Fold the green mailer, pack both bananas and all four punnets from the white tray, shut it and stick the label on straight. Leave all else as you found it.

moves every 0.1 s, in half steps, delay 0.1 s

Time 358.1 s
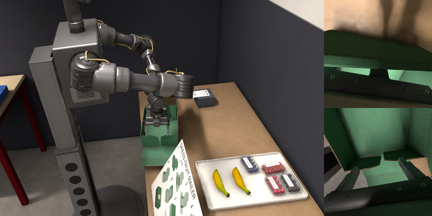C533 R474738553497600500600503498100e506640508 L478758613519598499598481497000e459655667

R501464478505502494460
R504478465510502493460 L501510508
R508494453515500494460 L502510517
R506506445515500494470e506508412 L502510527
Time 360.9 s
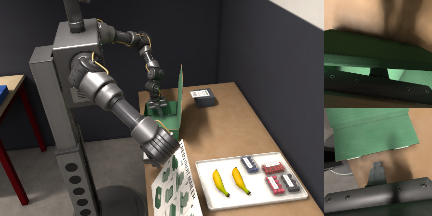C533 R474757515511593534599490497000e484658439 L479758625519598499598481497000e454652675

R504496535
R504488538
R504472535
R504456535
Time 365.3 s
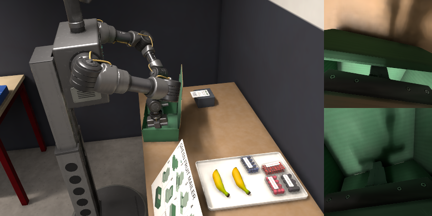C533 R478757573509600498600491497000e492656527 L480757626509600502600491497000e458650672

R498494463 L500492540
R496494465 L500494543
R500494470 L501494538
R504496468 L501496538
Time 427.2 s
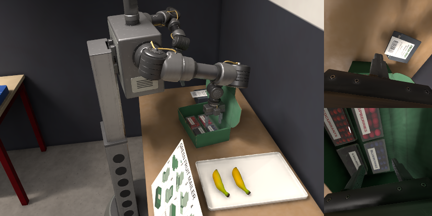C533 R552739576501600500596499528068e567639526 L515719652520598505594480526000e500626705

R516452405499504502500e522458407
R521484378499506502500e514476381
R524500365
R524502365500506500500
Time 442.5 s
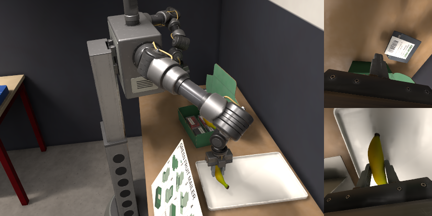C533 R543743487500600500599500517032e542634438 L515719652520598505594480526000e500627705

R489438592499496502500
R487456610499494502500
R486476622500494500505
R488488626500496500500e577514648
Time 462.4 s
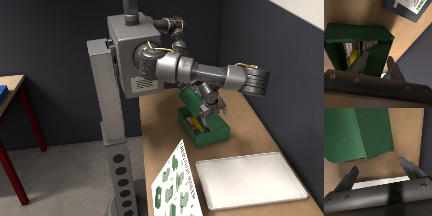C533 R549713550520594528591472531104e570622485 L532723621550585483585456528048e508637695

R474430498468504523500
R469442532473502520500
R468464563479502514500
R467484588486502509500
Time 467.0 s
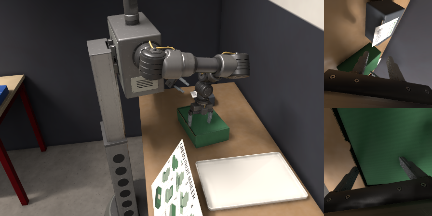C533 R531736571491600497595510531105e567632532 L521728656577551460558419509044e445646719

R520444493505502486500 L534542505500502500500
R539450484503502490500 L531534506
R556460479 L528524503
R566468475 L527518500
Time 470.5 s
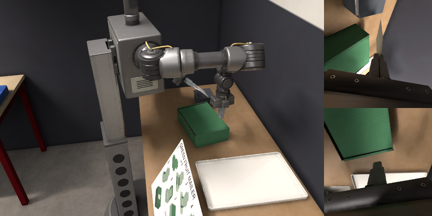C533 R558717557500600500596501530000e573612509 L532712632578551465558419511000e458655714

L495494376500490500500e523644382
L494494378498490499500e500650353
L494494378500490497500e478648323
L495494386501490498500e446630309
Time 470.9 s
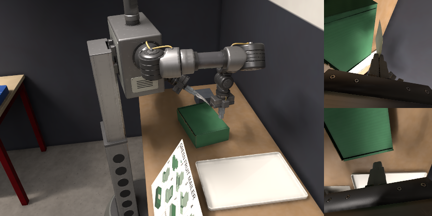C533 R558717557500600500596501530000e573612509 L531711606580551469557419515000e464682690

L497498428e446580365
L499500474
hold
hold
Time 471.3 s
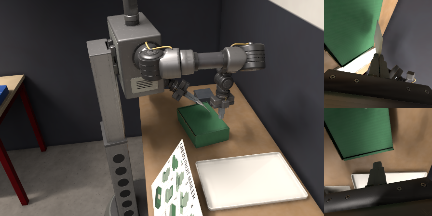C533 R558717556500600500596500530000e573612509 L530710590581551472556419517000e457700664

hold
hold
hold
R500498497 L500500497
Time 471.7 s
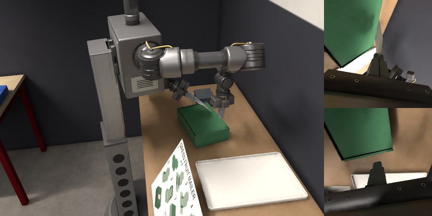C533 R558717557500600500596501530000e573612509 L531710591582551473556419517000e456700664

R501498498 L500500500
hold
hold
hold
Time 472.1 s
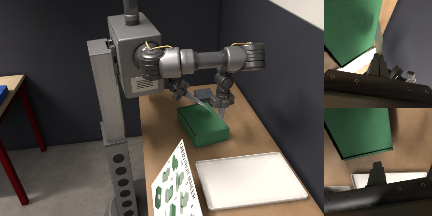C533 R558717557500600500596501530000e573612509 L531710591582551473556419517000e456700664

R498510503 L515516476
R497520508 L528532456500498500500
R498524509 L528540459
R498524509 L515540474
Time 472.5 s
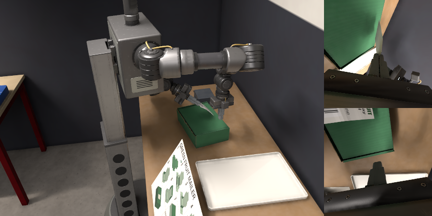C533 R558719557500600500596500530000e573614510 L534714585582551473556419518000e459701661

R496522509 L495534486
R494522511 L479530492
R496520509 L475528494
R497522508 L476532495e489500504
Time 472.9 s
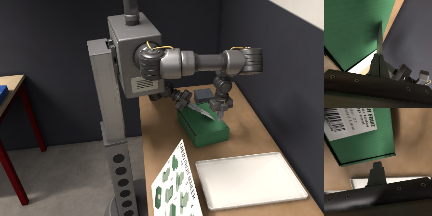C533 R557724560499600500596501530000e572618512 L533721582582551473556419518000e459701659

R497524508 L481534496
R495522514 L488536496
R486516545e494512545 L491538498
R475512576e487510578 L493534500
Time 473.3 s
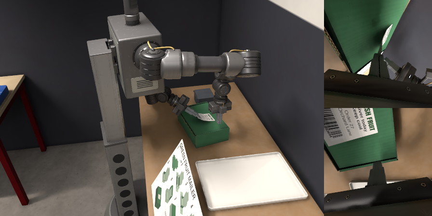C533 R556729564499600500596501529000e571623518 L530730581582551473556419518000e457702659

R469510594 L494522501
R471510596
R477514580
R482520561
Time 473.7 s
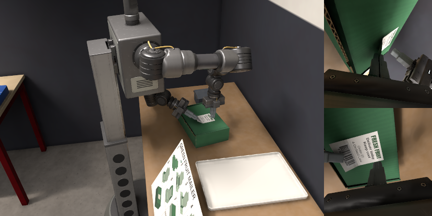C533 R550732582499600499596501530000e567627536 L529733581582551473556419518000e456702660

R489526534
R496528512
R502524501
R500520500
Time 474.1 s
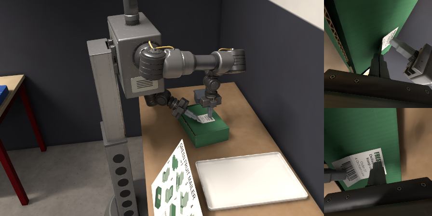C533 R548737587499600499596501530000e564632540 L529733581582551473556419517000e456701660

R500512500
hold
R500510500
hold
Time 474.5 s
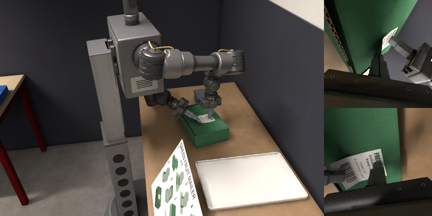C533 R548737587500600500596500530000e564632540 L529733581582550473556419518000e456701660

hold
R498508499 L500500500499500502514
L497498500499500502510
R498506499 L480486507
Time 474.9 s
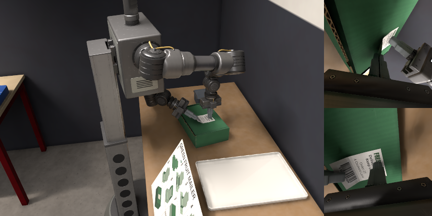C533 R548737587500600500596500530000e564632540 L529732581582551473556419518000e456701660

L457474518
L446470539
R508506496 L444468561
R504496495 L456468579500500500500e462468577
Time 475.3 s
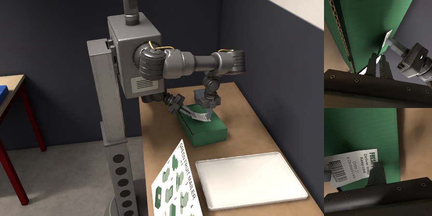C533 R547737587499600500595501530000e564632540 L521727589582551474556419518010e449700666

R493484492 L463470592e471452598
R467482490e503484502 L475474604e477438610
R448490486 L475476604e476428609
R456502489 L474476605e476416609
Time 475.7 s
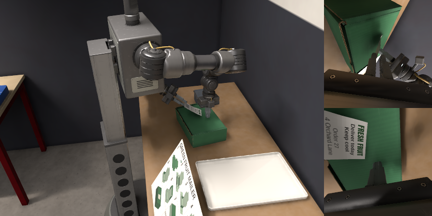C533 R542735585500600500596500530000e564630540 L514721609582551473556419518010e443688687

R478512493 L474476605e475404604
R492518497 L478476603e474396598
R498518499 L481476596
L487484560
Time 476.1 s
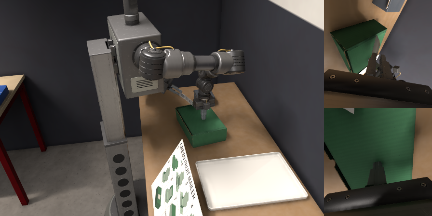C533 R539737584500600500596500530000e564632541 L510717628582551473556419518010e439673703

L493494522
R494492498
R486482495
R467482490
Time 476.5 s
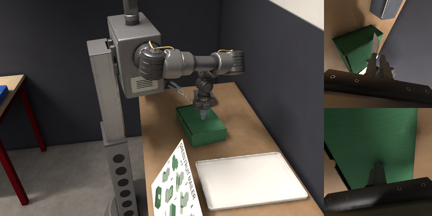C533 R538737584500600500596500530000e563633541 L508715633582551473556419518010e436664709

R451490486
R457504488
R478512493
R492518497
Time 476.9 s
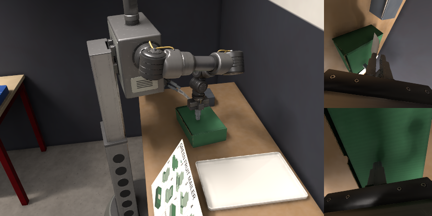C533 R530735582500600500596500530000e563633542 L508715633582551473556419518010e436664709

R498518499
R500512500
hold
hold
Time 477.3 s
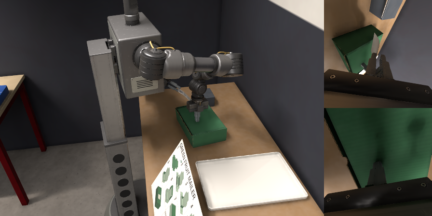C533 R530738581500600500596500530000e562635542 L508715633582551473556419518010e436664709

hold
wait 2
L500500503
L502502504
hold
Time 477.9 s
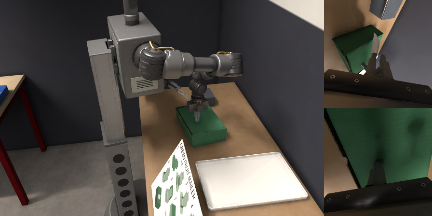C533 R530738581500600500596500530000e562635542 L508716633582551473556419518010e436664710

hold
hold
R500474500500500500540 L500500500500500500540
R501446498500500500540 L500500500500500500540
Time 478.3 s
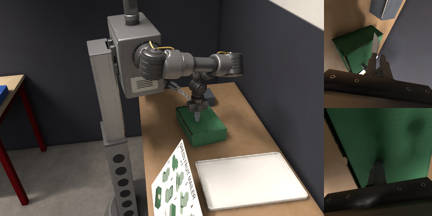C533 R530736581500600500596500530000e563634542 L509716634582551473556419518010e436664710

R506428485500500500540e517436490 L500500500500500500540
R509430464500500500540e523440470 L498500499500500500540
R517440440500500500540e527446448
R524454421500500500540
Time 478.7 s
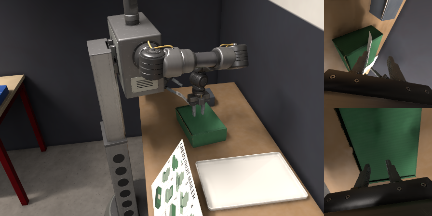C533 R532722575500600500596500530053e567622536 L508716634582551473556419518060e436664710

R529460412499500502526
R529460412
R526460412
R526460412
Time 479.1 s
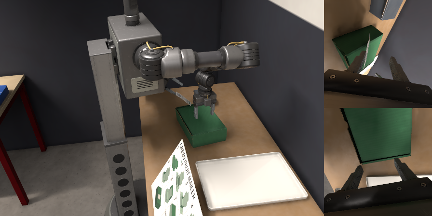C533 R538713556500600500596500530079e572614516 L509716633582551473556419518060e436664710

R526460412e504454401
R522462417
R514476448500500500500
R506492479 L500500500
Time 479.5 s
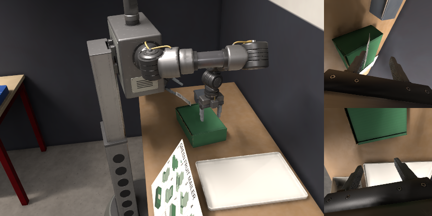C533 R542706541500600500596500530079e572606498 L508716633582551473556419518060e436664710

L500500503
hold
hold
hold
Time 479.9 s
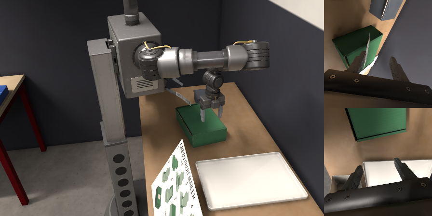C533 R542706541500600500596500530079e572606497 L508716634582551473556419518060e436664710

hold
L500498497
hold
L498500499
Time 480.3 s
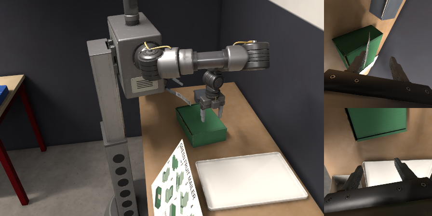C533 R542706540500600500596500530079e572606497 L508716633582551473556419518060e436664710

hold
hold
hold
R516498529500500500460 L500500500500500500460
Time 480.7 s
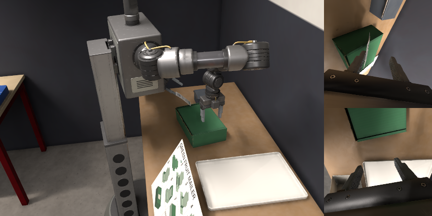C533 R542706540500600500596500530079e572606497 L508716633582551473556419518060e436664709

R531494558500502500460 L500500500500500500460
R539490574500502500460 L500500503500500500460
R540490577500502500460 L500500503500500500460
R539490574500502500460 L500500500500500500473
